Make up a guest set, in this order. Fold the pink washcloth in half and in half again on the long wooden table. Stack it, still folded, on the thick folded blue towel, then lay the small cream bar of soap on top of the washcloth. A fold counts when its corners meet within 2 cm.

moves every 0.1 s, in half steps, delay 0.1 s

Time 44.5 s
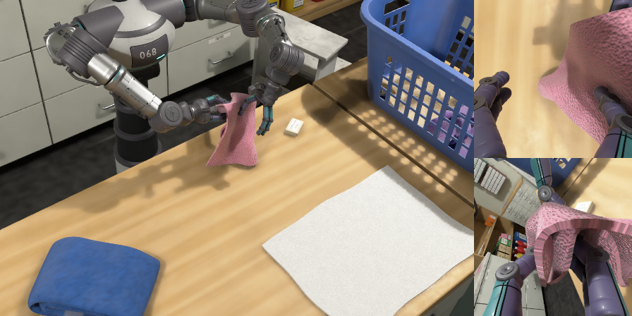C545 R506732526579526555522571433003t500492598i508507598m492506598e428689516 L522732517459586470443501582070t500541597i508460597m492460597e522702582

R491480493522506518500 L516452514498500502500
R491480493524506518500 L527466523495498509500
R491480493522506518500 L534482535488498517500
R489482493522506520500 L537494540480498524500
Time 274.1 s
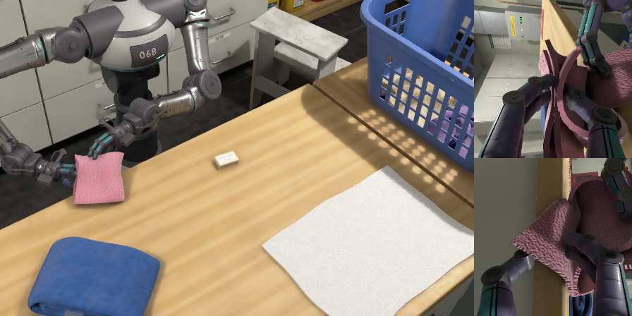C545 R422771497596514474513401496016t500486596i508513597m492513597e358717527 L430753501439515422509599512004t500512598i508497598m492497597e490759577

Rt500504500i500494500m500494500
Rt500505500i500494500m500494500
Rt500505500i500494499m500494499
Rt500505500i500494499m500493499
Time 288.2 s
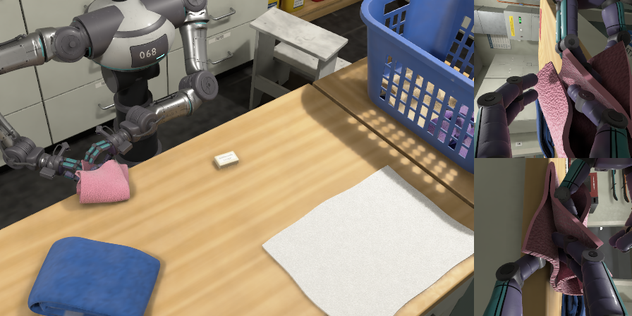C545 R424766499596513474513401497000t500495596i508503598m492505598e357715528 L429757499439515422509599512024t500518596i508482597m492483597e488758576

L505490508
L503488508t500499500
L505488508
L507488509
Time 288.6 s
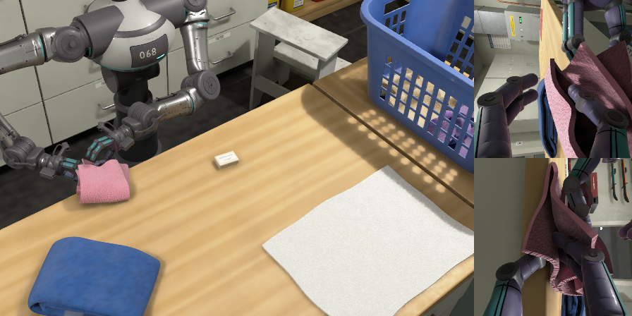C545 R424766499596513474513401497000t500495596i508503598m492505598e357715528 L430755501439515422509599512024t500518596i508482597m492483597e490759577

L505486511
L505488513
L505492510
hold
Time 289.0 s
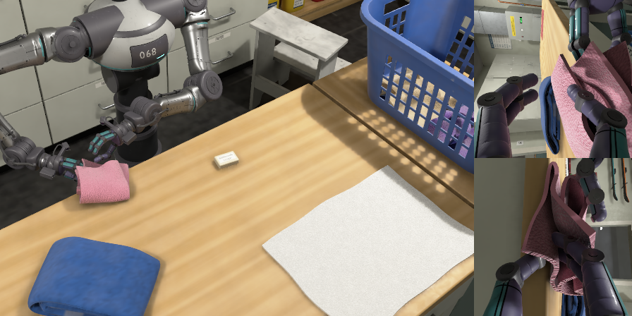C545 R424766499596513474513401496000t500495596i508503598m492505598e357715528 L431752503439515422509599512024t500518596i508482597m492483597e491760578

hold
hold
L508504519
L516510538
L518520538
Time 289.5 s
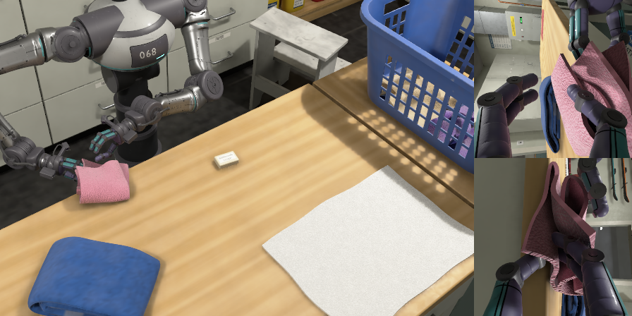C545 R424766499596513474513401496000t500495596i508503598m492505598e357715528 L433753507439515422509599512024t500518596i508482597m492483597e493762581

L513530527
L508538515
L505542508
L502542502e490516519
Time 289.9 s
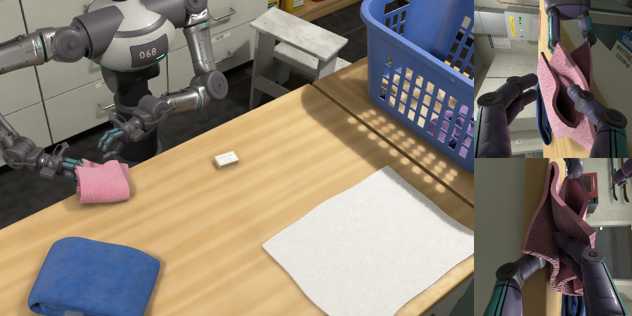C545 R424766499596513474513401496000t500495596i508503598m492505598e357715528 L435760511439515422509599512024t500518596i508482597m492483597e495766586

L498538498e484516516
L493528491e484506502
L490516483
L490506479
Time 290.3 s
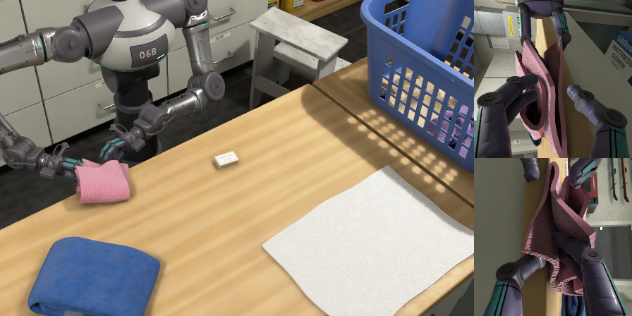C545 R424766499596513474513401496000t500495596i508503598m492505598e357715528 L434767509439515422509599512024t500518596i508482597m492483597e492767587

L490502481
L490498483
L490496483
L490498485
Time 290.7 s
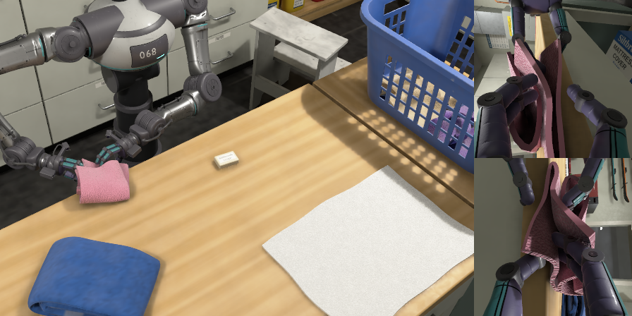C545 R424766499596513474513401496000t500495596i508503598m492505598e357715528 L432767505439515422509599512024t500518596i508482597m492483597e490765583

L493498489
L495498492
hold
hold
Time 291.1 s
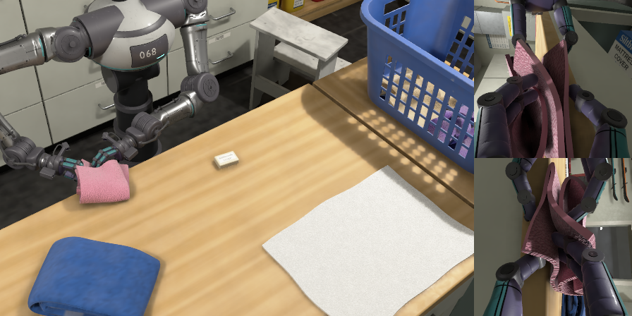C545 R424766499596513474513401496000t500495596i508503598m492505598e357715528 L430767503439515422509599512024t500518596i508483596m492483596e488764582

hold
L499500506t500496500i500503500m500503500
L499500510t500495500i500504500m500504500
L499502508t500495500i500504500m500505500
Lt500494500i500504500m500505500
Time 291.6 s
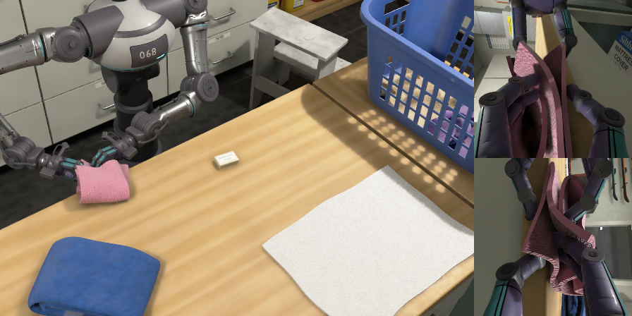C545 R424766499596513474513401496000t500495596i508503598m492505598e357715528 L430767504439515422509599512018t500514596i508485596m492485597e488765583

Lt500494500i500504500m500505500
Lt500494500i500504500m500505500
L500500498t500494500i500505500m500505500
L502500496t500494499i500505500m500506499
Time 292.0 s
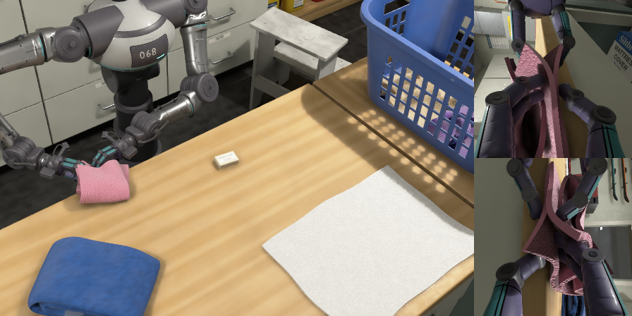C545 R424766499596513474513401496000t500495596i508503598m492505598e357715528 L430767505439515422509599512009t500509597i508489597m492488597e488765583

L502500496t500493499i500505500m500507499
L502500496t500492499i500506500m500507499
Lt500494499i500507499m500508499
R500500502 Lt500497498i500508499m500503499
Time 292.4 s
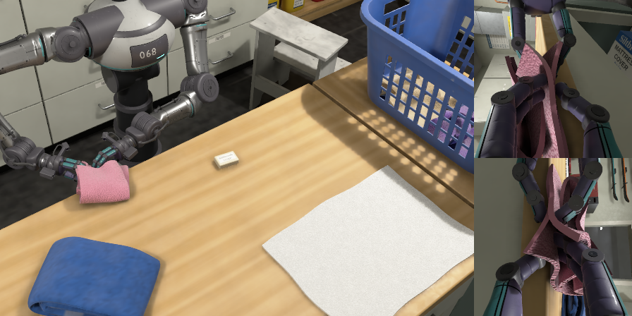C545 R424767498596514474513401496000t500495596i508503598m492505598e357715528 L430767504439515422509599512005t500506598i508491598m492489598e489764582

Li500509499
Li500509498
Lt500493497i500505498m500505498
Lt500486493i500509495m500511496
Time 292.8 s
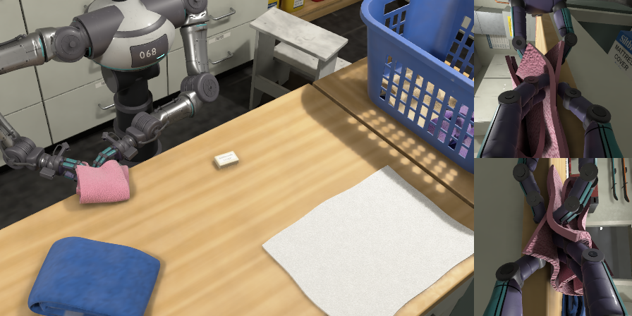C545 R424767499596514474513401496000t500495596i508503598m492505598e357715528 L430767504439515422509599512006t500509598i508494599m492490598e489764582

Lt500479489i500515492m500516493
Lt500477485i500518490m500519491
Lt500478486
hold
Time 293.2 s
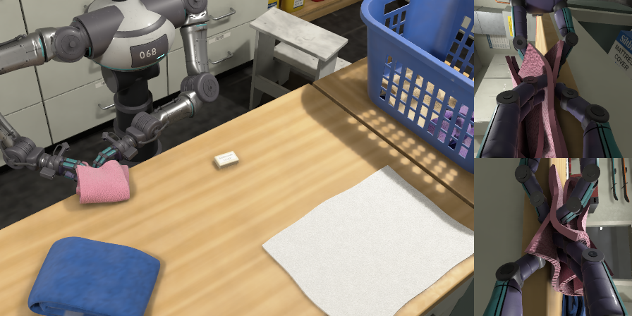C545 R424767499596514474513401496000t500494597i508503598m492505598e357715528 L430767504439515422509599511002t500505597i508494598m492491597e489764582

hold
R500500500t500511494i500492495m500491495
R500502500t500498498i500504498m500503498
Rt500489499i500513499m500511499
R500504500t500488500i500515500m500511499
R498504500t500489500i500516501m500510500
R498504502t500496500i500514501m500505500
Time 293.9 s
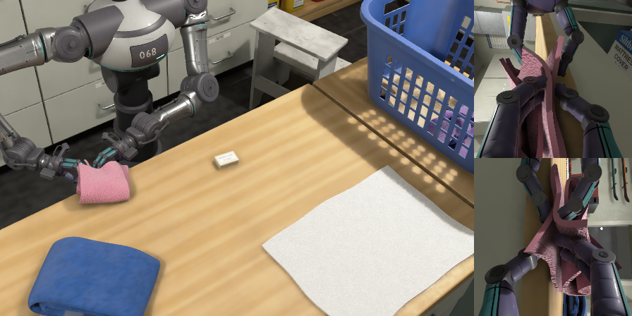C545 R424768499596514474513401496017t500484596i508510596m492514597e357716528 L430767504439515422509599512001t500505597i508494598m492491597e489764582

R498504502i500513500m500502500
R496504500
R490502503i500509501
R484500504
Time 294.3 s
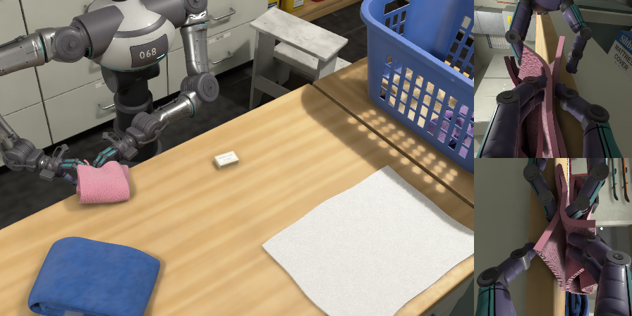C545 R423769499596514474513401496026t500482596i508520595m492517597e357716528 L430767504439515422509599512001t500505597i508494598m492491597e488764582

R480500504
R482500504i500501501e504488498
R482498504i500496500e500488500
R482498502i500494500e500494502
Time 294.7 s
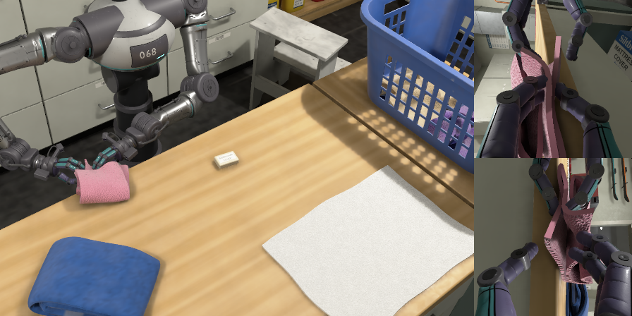C545 R419769500596514474513401496028t500482596i508524597m492518597e357714528 L430767504439515422509599512001t500505597i508494598m492491597e488764582

R482498502i500494500
R482498502 L500500500
R480496502
R480498502
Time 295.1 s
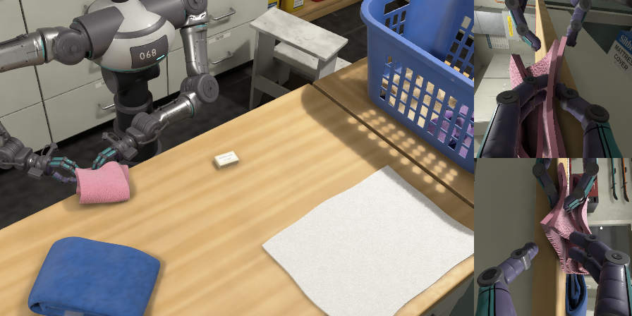C545 R415768500596514474513401496025t500482596i508518597m492518597e357712529 L430767504439515422509599512001t500505597i508494598m492491597e488765582

R488498501
hold
hold
R499484490
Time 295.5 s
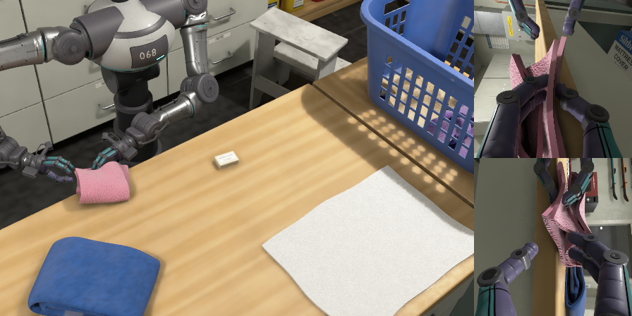C545 R413768500596514474513401496025t500482596i508517597m492518597e357711529 L430767504439515422509599512001t500505597i508494598m492491597e488765582

R500468478
R506464477
R510470479
R514476480
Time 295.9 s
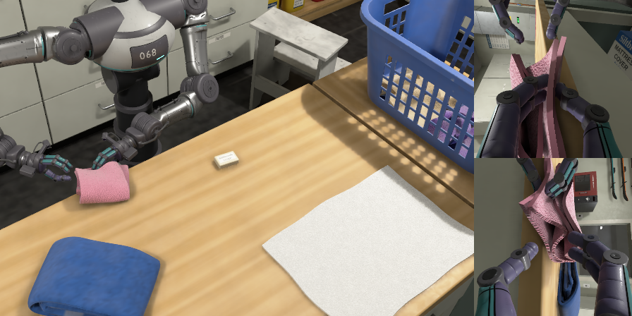C545 R414762496596514474513401496025t500482596i508517597m492518597e357708530 L430767504439515422509599512001t500505597i508494598m492491597e488765582

R518482482
R521490488
R521494492
R518496496
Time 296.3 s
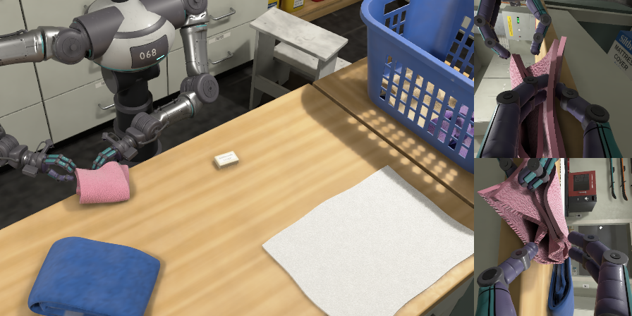C545 R417759493596514474513401496025t500482596i508517597m492518597e357708530 L430767504439515422509599512001t500505597i508494598m492491597e488765582

R516498496
R516500498
R514500498
hold
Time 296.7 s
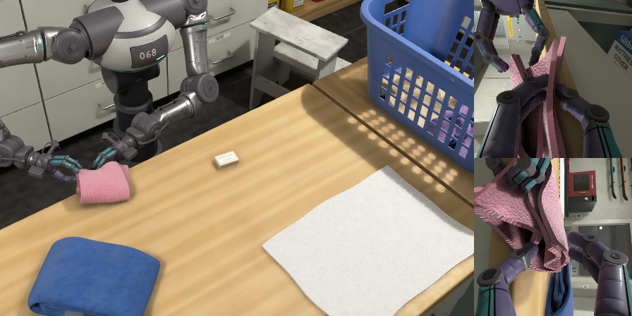C545 R421759492596514474513401496025t500482596i508517597m492518597e357710529 L430767504439515422509599512001t500505597i508494598m492491597e488765582

R502498500
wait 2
R500500500t500501500i500498500m500499500
Rt500505500i500495500m500495500
Ri500495500
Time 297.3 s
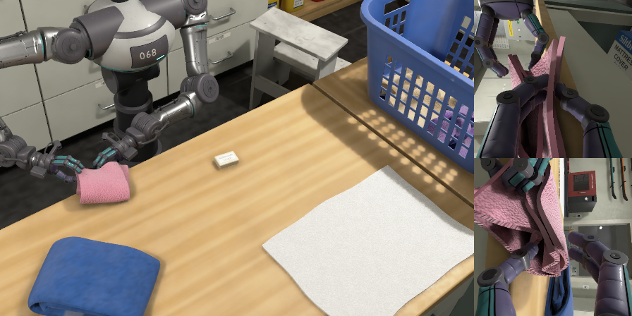C545 R421759492596514474513401496024t500482596i508517597m492517597e357710529 L430767504439515422509599512001t500505597i508494598m492491597e488765582

Rt500505500i500495500m500495500
Rt500505500i500495500m500495500
Rt500505500i500495500m500495500
Rt500505500i500495500m500495500
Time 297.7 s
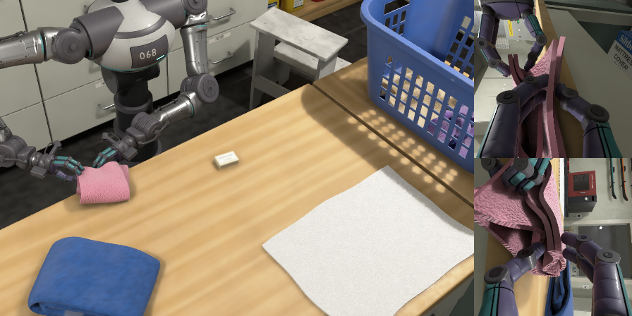C545 R421759492596514474513401496011t500489596i508511597m492511597e357710529 L430767504439515422509599512001t500505597i508494598m492491597e488765582

Rt500505500i500495500m500495500
Rt500505500i500494500m500495500
Rt500506500i500494500m500494500
Rt500507499i500492499m500493499
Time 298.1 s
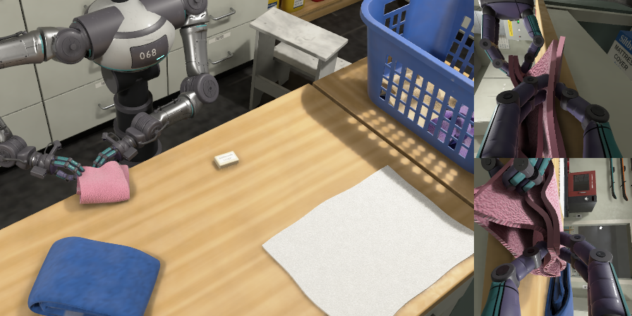C545 R421759492596514474513401496006t500491597i508507598m492508598e357710529 L430767504439515422509599512001t500505597i508494598m492491597e488765582

Rt500503499i500491499m500492499
Ri500490498m500491498
Rt500503498m500490498
Rt500514495i500490495m500491496
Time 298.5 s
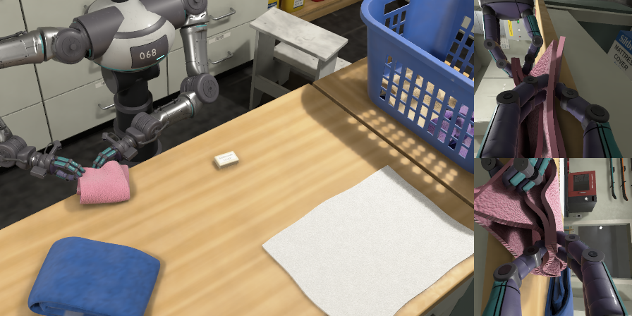C545 R421759492596514474513401496005t500489598i508504599m492505599e357710529 L430767504439515422509599512001t500505597i508494598m492492597e488765582

Rt500521491i500486492m500488493
Rt500525487i500483490m500484491
R500500498m500484491
hold
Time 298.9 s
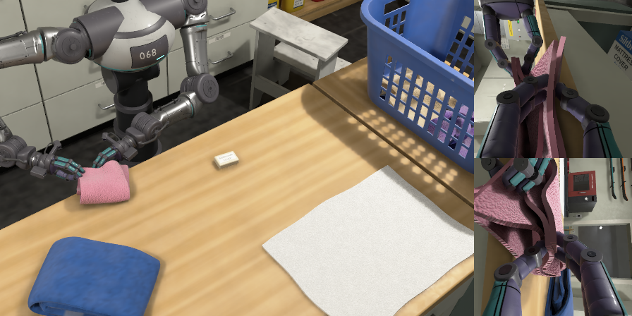C545 R421759492596514474513401496002t500491598i508504599m492505598e357710529 L430767504439515422509599512001t500505597i508494598m492492597e488765582

hold
Rm500484491
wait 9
R502492502
R504488502
R504486502
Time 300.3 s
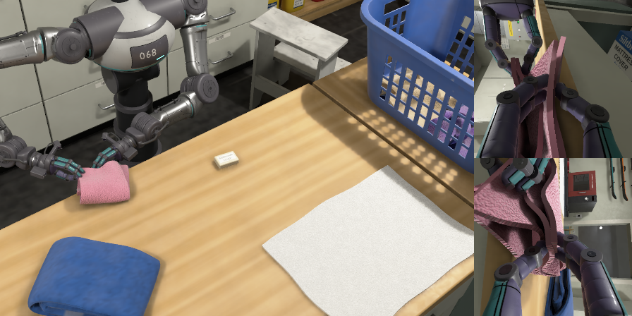C545 R422758492596514474513401496002t500491598i508504599m492505598e357709530 L430767504439515422509599512001t500505597i508494598m492491597e488765582

R502486500
R502488500
R502488500
hold
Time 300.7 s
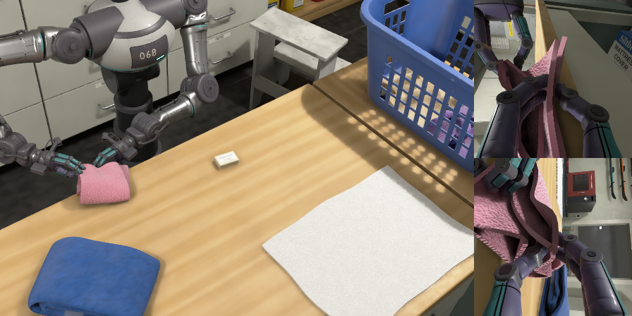C545 R422755492596514474513401496002t500491598i508504599m492505598e357708530 L430767504439515422509599512001t500505597i508494598m492491597e488765582

hold
hold
hold
R497494506 L500502500
R493488513 L500506500
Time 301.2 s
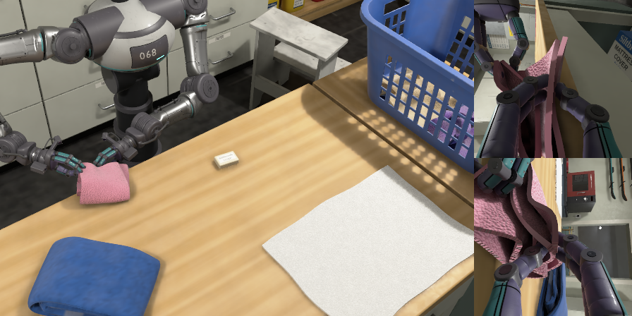C545 R422754492596514474513401496002t500491598i508504599m492505598e357707531 L430767504439515422509599512001t500505597i508494598m492491597e488765582

R492488515 L500506500
R492494515 L500506500
R494498515 L500506498
R498502514 L500506500
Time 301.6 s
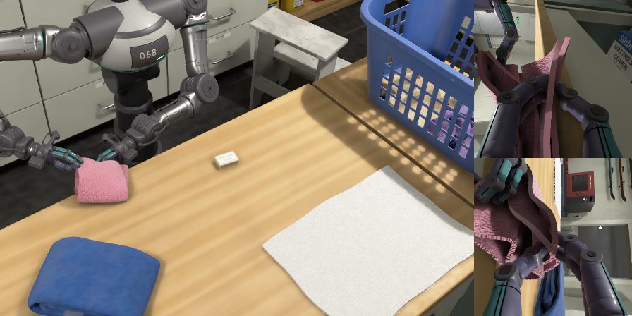C545 R420753495596514474513401496002t500491598i508504599m492505598e356704533 L430769503439515422509599512001t500505597i508494598m492491597e488765582

R502504514 L500504500
R502506516
R502506514
R503508512
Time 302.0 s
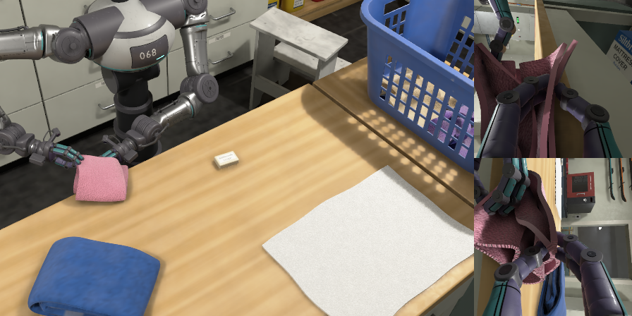C545 R420754498596514474513401496002t500491598i508504599m492505598e356704533 L430769503439515422509599512001t500505597i508494598m492491597e488765582

R503510510
R503510508
R503512506
R500510504
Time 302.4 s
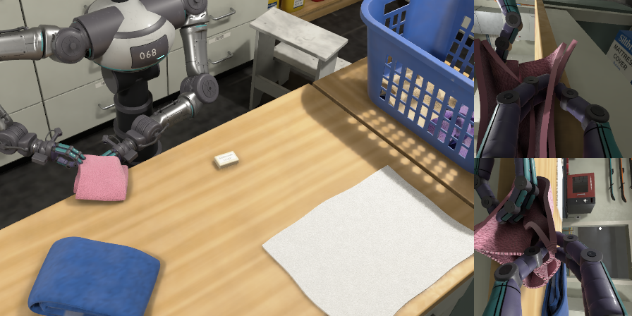C545 R421756500596514474513401496002t500491598i508504599m492505598e356706533 L430769503439515422509599512001t500505597i508494598m492491597e488765582

R500506502
hold
hold
hold
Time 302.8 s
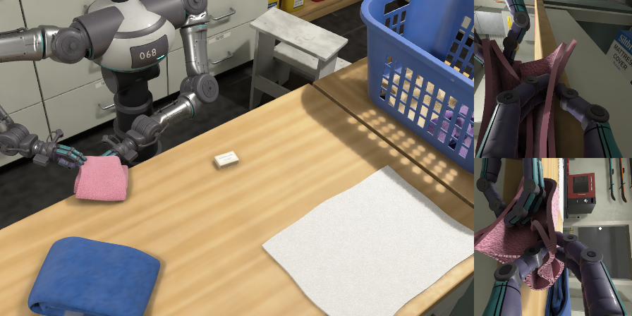C545 R421757500596514474513401496002t500491598i508504599m492505598e356706532 L430769503439515422509599512001t500505597i508494598m492491597e488765582

R500504502 L500498500
R500510502 L500496500
R500514502 L500494500
R500512502 L500494500
R500510502 L500494500
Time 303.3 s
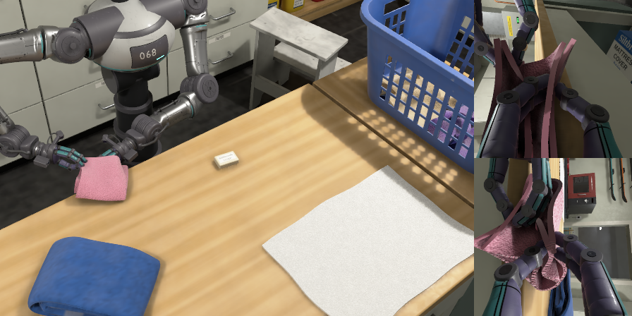C545 R421759501596514474513401496002t500491598i508504599m492504598e356708532 L430768503439515422509599512001t500505597i508494598m492491597e488765582

R500510502 L500494500
R500510502 L500494500
R500508502 L500494500
Ri500482490
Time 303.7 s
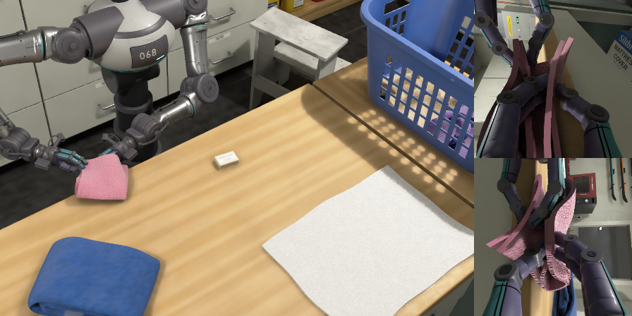C545 R421762501596513474513401496002t500491598i508504599m492504598e356709531 L430768503439515422510599512001t500505597i508494598m492491597e488765582

hold
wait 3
L500496500
hold
hold
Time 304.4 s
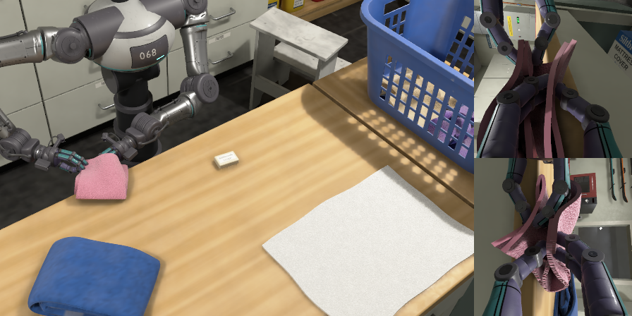C545 R421762501596513474513401496002t500491598i508505599m492504598e356709531 L430767503439515422509599512001t500505597i508494598m492491597e488765582

hold
R498502502 Lt500482489i500515492m500515493
R496502502 Lt500493495i500505497m500506497
R494500503 Lt500507499i500493499m500495499
R494500503 Lt500512499i500489499m500491499
R496500502 L500502500t500512499i500488499m500491499
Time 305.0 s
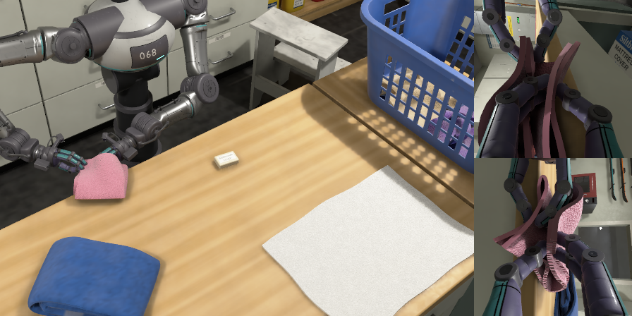C545 R420762501596513474513401496002t500491598i508505599m492504598e356709531 L430767503439515422509599512007t500509596i508492597m492489597e488765582

L500504500t500508500i500488500m500492500
L500504500t500503500i500489500
L500506500i500490501m500499500
L500506500t500499500i500495501
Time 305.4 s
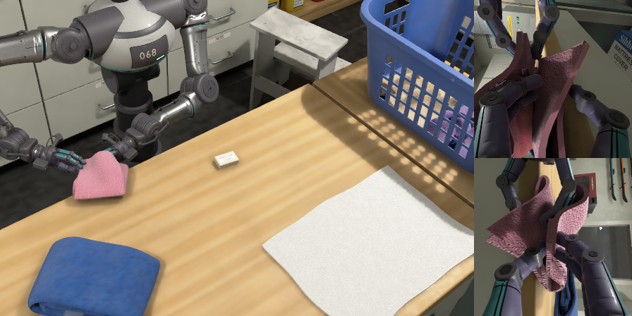C545 R420762502596513474513401496002t500491598i508505599m492504598e356709531 L430768503439515422509599512025t500519596i508485595m492481596e488765582

L500506502t500492498i500504500m500506499
L505506508t500485495i500510498m500511497
L510504515t500483493i500513497m500514496
L514502519t500491497i500509498m500508498
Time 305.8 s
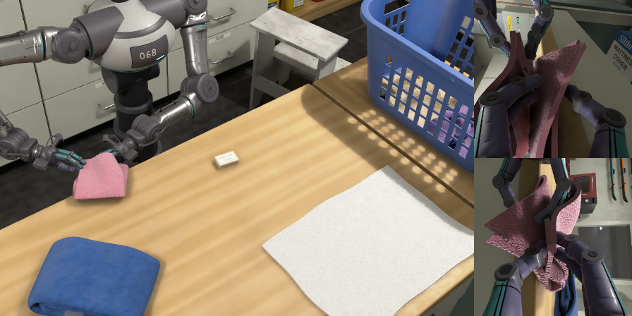C545 R420762502596514474513401496002t500492598i508504599m492505598e356709531 L431769504439515422509599512009t500509593i508489595m492488595e489766584

L512500519t500498501i500504500m500504500
L512500517t500501501i500501500m500502500
L512498517t500501501i500501500m500502500
L514496517t500501501i500501501m500502500
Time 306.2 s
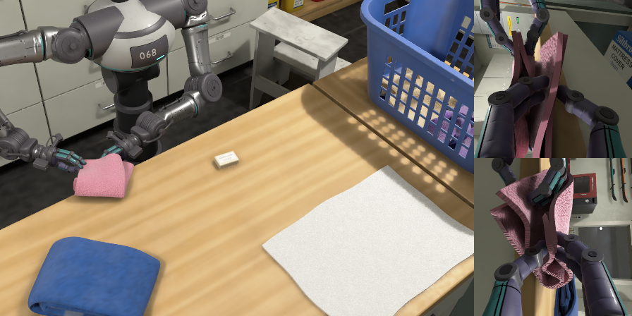C545 R420762502596514474513401496002t500492598i508504599m492505598e356709531 L434769509439515422509599512006t500508594i508492595m492489596e492768587

L512494517t500502501i500500501m500501500
L507496511
L503498506t500501501
hold
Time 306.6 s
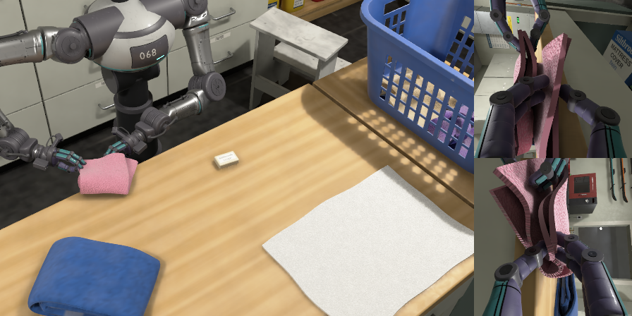C545 R420762502596514474513401496002t500492598i508504599m492505598e356709531 L435769511439515422509599512008t500510595i508492596m492489596e494769589

Li500499500
hold
Lt500496498i500503499m500503499
Lt500491496i500507498m500507498
Lt500486493i500511495m500511496
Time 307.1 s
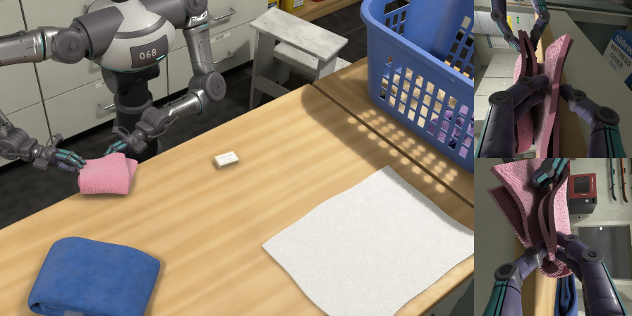C545 R420762502596514474513401496002t500492598i508504599m492505598e356709531 L435769511439515422509599512007t500509595i508492596m492490596e494769589

Li500510496m500511496
Lt500488494i500510496
Lt500488494
Lm500510496
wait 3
Lt500487493i500510495
L500500500
hold
hold
R506482499e502482500 L499482494
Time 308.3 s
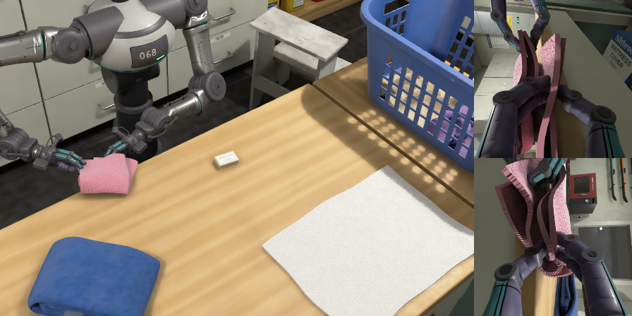C545 R420762502596514474513401496002t500492598i508504599m492505598e356709531 L435768511439515422509599512002t500507594i508494596m492493596e494769589

R514466500e501474506 L498464486
R518464500 L502460484
R520468498 L506462483
R522472498 L510466483
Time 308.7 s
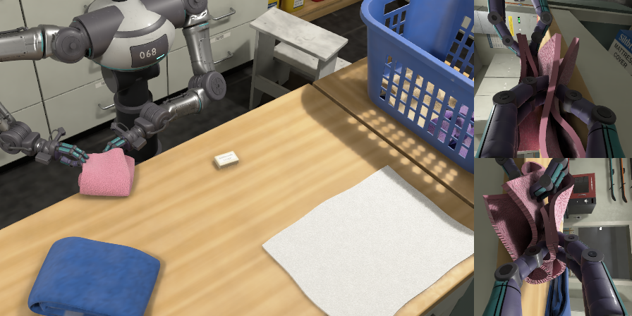C545 R423755501596514474513401496002t500492598i508504599m492505598e356705532 L436761508439515422509599512002t500507594i508494596m492493595e494765585

R522476496 L512470485
R524478495 L514472484
R526478495 L516474482
R526482495 L518476482
